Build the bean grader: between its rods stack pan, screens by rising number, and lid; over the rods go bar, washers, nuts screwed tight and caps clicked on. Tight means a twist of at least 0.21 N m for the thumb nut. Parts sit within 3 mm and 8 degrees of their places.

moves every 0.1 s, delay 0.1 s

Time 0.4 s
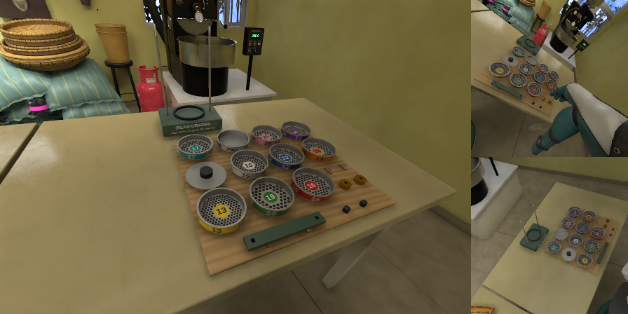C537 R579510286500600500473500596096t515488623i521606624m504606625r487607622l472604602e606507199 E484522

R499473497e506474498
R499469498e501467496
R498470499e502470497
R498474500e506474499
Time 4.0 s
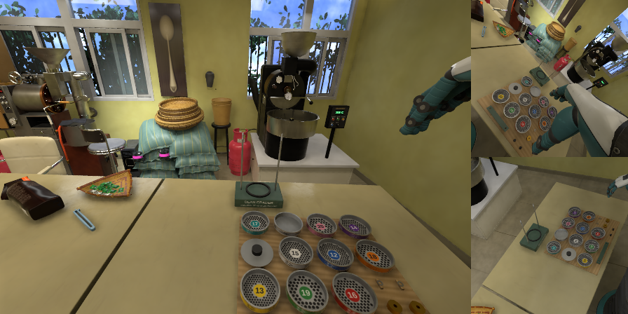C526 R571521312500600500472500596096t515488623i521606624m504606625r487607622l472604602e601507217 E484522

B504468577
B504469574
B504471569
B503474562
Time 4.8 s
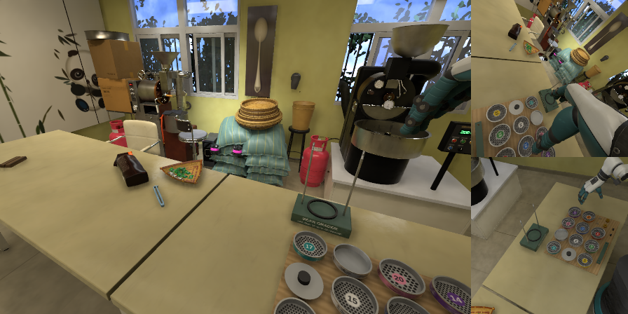C526 R571521311500600500472500596096t515488623i521606624m504606625r487607622l472604602e601506218 E484522

B501492518
B500496509
hold
hold
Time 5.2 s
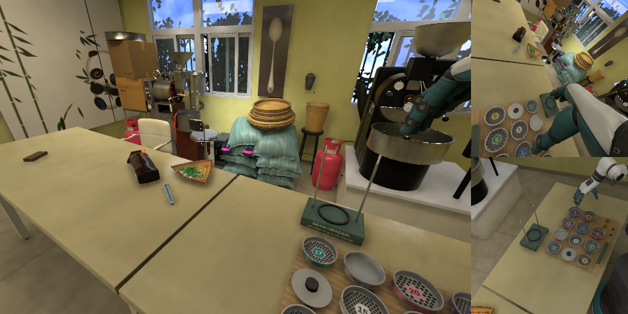C526 R571521311500600500472500596096t515488623i521606624m504606625r487607622l472604602e602506220 E484522

hold
hold
hold
hold
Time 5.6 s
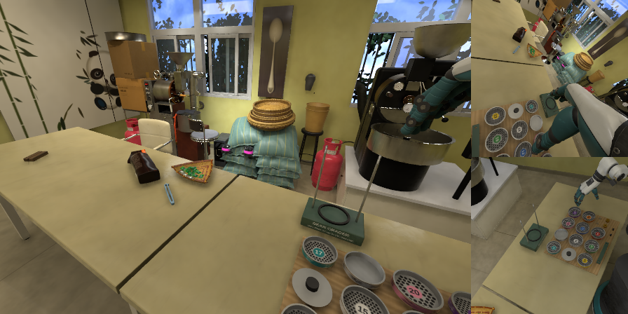C526 R571521311500600500472500596096t515488623i521606624m504606625r487607622l472604602e603507220 E484522

hold
hold
E495502
E475509
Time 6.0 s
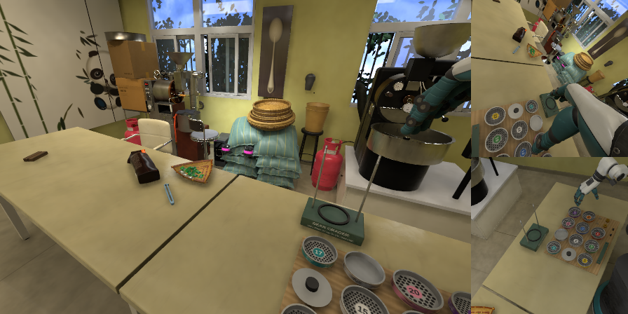C526 R571521311500600500472500596096t515488623i521606624m504606625r487607622l472604602e603507220 E484522

E443521
E409533
E385541
E376544
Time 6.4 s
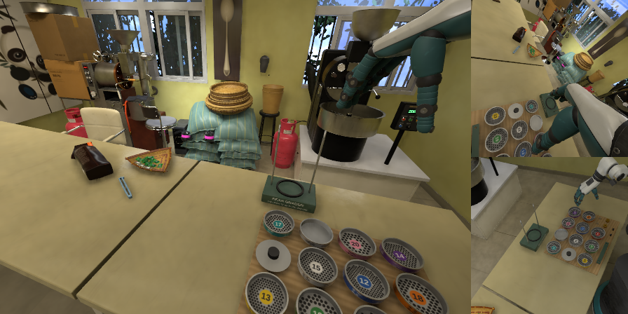C531 R547519328500600500448500585096t515488623i521606624m504606625r487607622l472604602e601505248 E469527

E385541
E409533
E444521
hold
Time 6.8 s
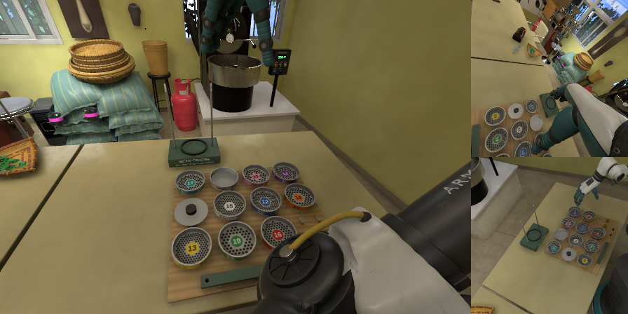C539 R497516340500600500415500552096t515488623i521606624m504606625r487607622l472604602e581502293 E442537

hold
hold
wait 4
R498499501
R498501504500501499500
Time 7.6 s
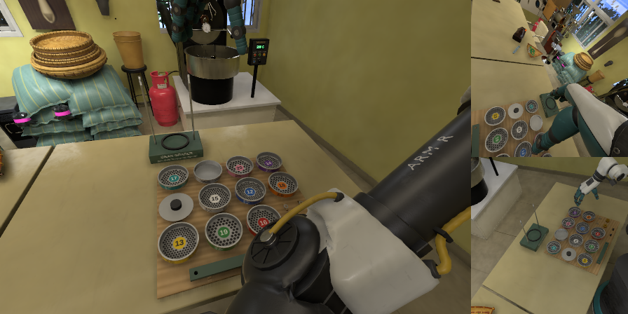C540 R490516340500600500412500547096t515488623i521606624m504606625r487607622l472604602e577501298 E438538

R497504508499502498500
R495508513499504497500
R494511518499506497500
R493515522499507496500
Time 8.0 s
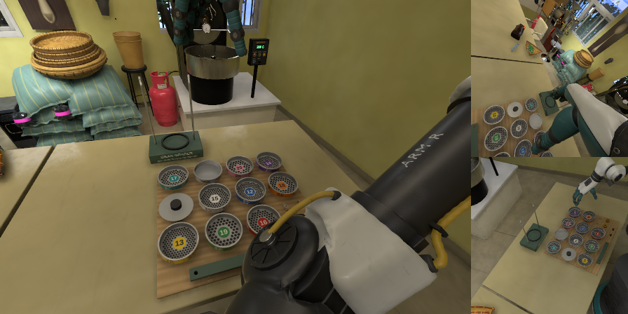C540 R490517343502600499413502550096t515488623i521606624m504606625r487607622l472604602e576502302 E438538

R493518526500508495500
R491522529500509495500
R490525532500510495500
R489529535500512495500
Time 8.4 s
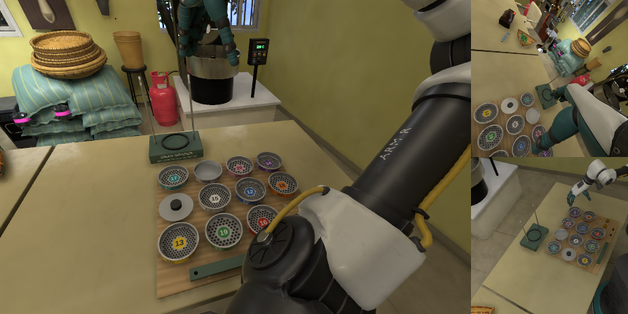C540 R488525353508600497419508559096t515488623i521606624m504606625r487607622l472604602e572507313 E438538

R488532536501514495500
R487536536501515496500
R487539536502516497500
R487542535503517497500
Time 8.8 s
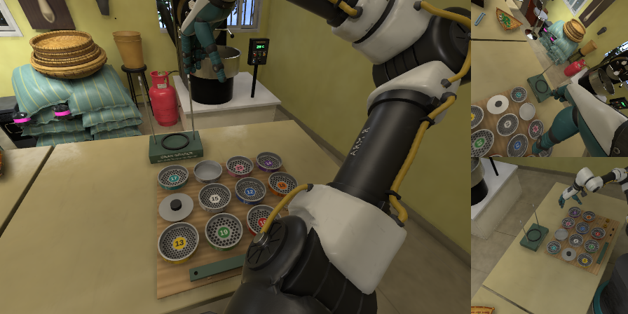C540 R484538367513599495432513572096t515488623i521606624m504606625r487607622l472604602e566516327 E438538

R487545533503518498500
R488547530503519499500
R490548527504520500500
R492549523505520501500
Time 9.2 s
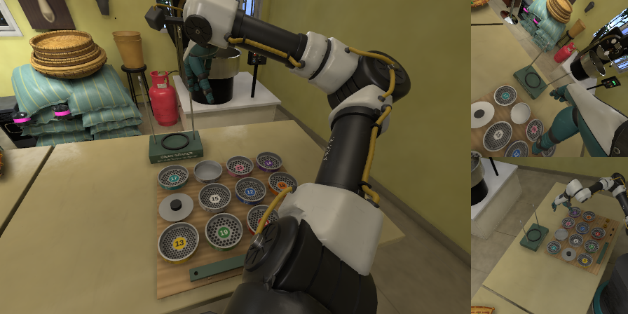C540 R480554380515599494449513585096t515488623i521606624m504606625r487607622l472604602e559532339 E438538

R493550519505521502500
R495549515505520502500
R498546511505520502500
R500544507505519503500e489550501
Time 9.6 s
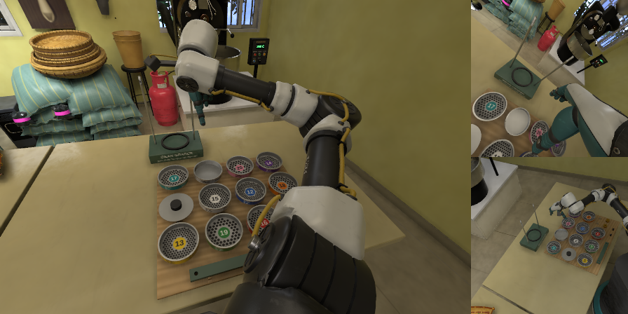C540 R477577390511599496478506597096t515488623i521606624m504606625r487607622l472604602e552554345 E438538

R502541504505519503500e490551497
R503539501505517503500e491548494
R505534499505516503500e494539493
R505529497504514502500
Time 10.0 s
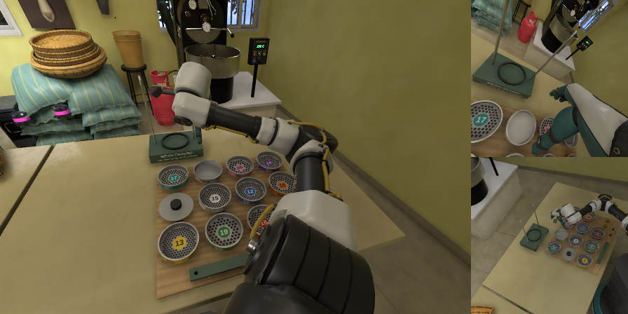C540 R478594392506600500504499600096t515488623i521606624m504606625r487607622l472604602e549573345 E438538

R506525496503512502500
R505520496503510502500
R505514497503508501500
R503510497502506501500
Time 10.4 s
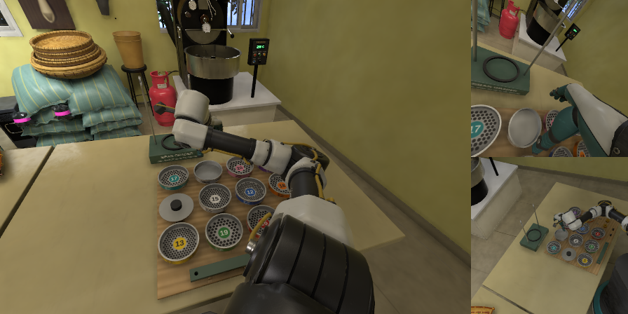C540 R480606392503600505521495598096t515488623i521606624m504606625r487607622l472604602e548583342 E438538

R501505498501504500500
hold
hold
hold
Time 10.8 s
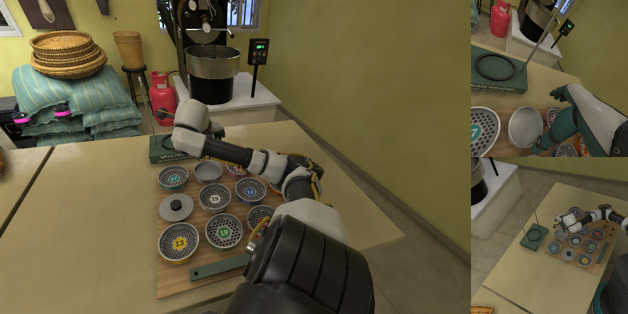C540 R481609392502600506527493596096t515488623i521606624m504606625r487607622l472604602e546590340 E438538

hold
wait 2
R498497498
R498497497
hold
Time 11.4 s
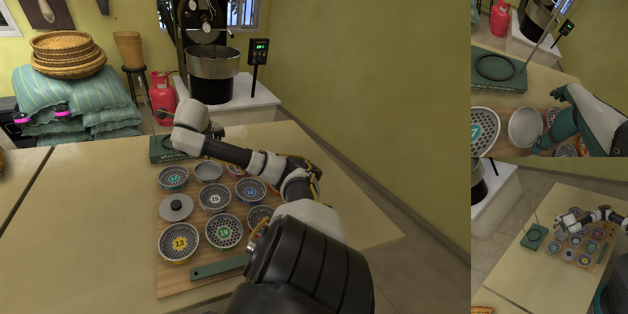C540 R481608391503600506527493596096t515488623i521606624m504606625r487607622l472604602e545591340 E438538

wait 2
Ri500501500
Rt500495498i500507497m500503498r500501499
Rt498487494i500513493m500511494r500507496l500503498
Rt499481489i500523485m500519488r500514492l499509493
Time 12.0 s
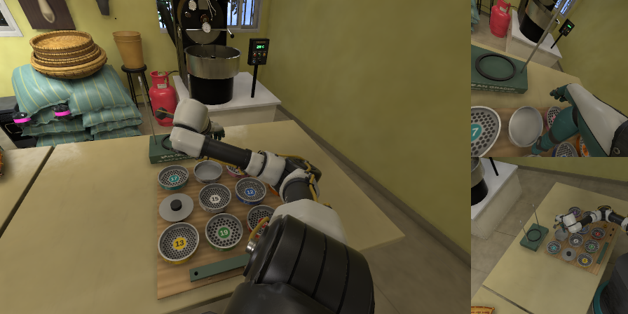C540 R481608391503600506527493596096t515487623i521606624m504607625r487607621l472604602e545591339 E438538

Rt502480485i500522484m500520486r500516489l498517486
Rt500487488i500512489m500513489r500516488l498518483
Rt500494493i500504494m500507493
Rm500503497r500507494
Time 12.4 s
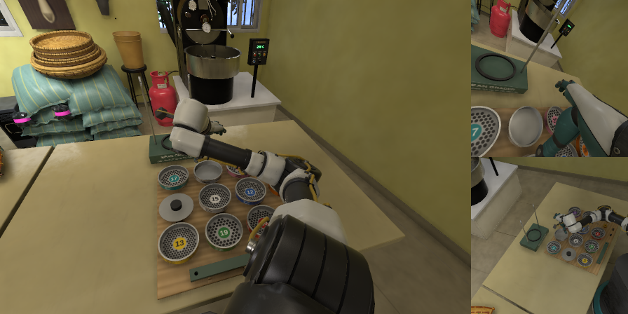C540 R481608391503600506527493596096t515465607i521629608m504628610r487626609l470620589e545591339 E438538

Ri500501499l499503496
R499502499t500504504i500496504m500496504r500495504l501497504
R500511498t500504505r500495504
R500523498500499501500t500504505i500494505m500495505r500495504
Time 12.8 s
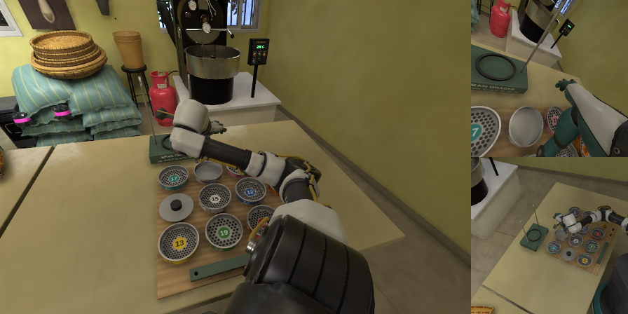C540 R481609391503600506527493596096t515464607i521629608m504630609r487629606l470622587e545591339 E438538

R500537497500498501500t501504503i500496503m500495503r500497503
R499545497500498500500t501502501i500498501m500499500r500498502
R499544497500498500500t500507503i500495502m500498500
R499538498501498500500t500501501i500499501m500499501
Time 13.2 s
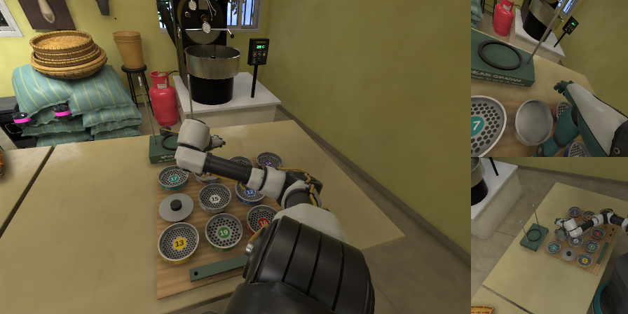C540 R480625390502600506525494597096t515470612i521623613m504624613r487623611l471619590e547598335 E438538

R500530498t500505502i500497502m500498501
R500525498t500511506i500493504m500496502
R500520499t500499500i500501500m500501500
R500516499t500502502i500499501m500500501
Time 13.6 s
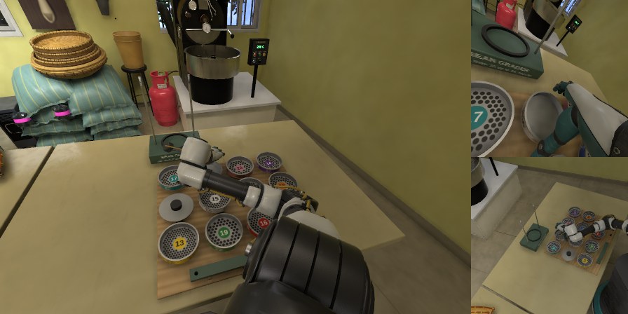C540 R481637390502600507524493597096t515478617i521617616m504621614r487623611l471619590e545608327 E438538

Rt500491495i500505497m500502500
R500501499t500495497
hold
hold
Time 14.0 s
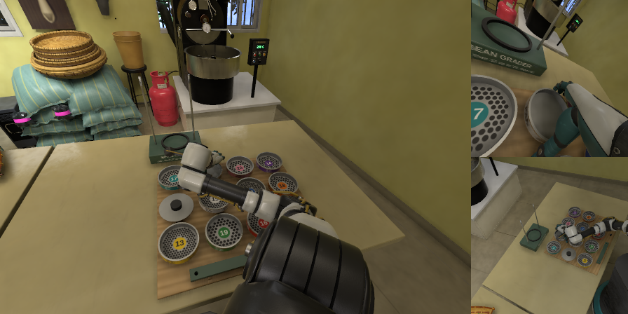C540 R481641390502600507524493597096t515471613i521622614m504623615r487623611l471619590e545611325 E438538

Rt500502501i500498502m500497503r500496503l501497503
Rt500505503i500496503m500495504r500495504l501496504
Ri500496503m500495504r500495504
Ri500495503m500494503r500495504l500495504
Ri500496503m500494503r500494504l500495504
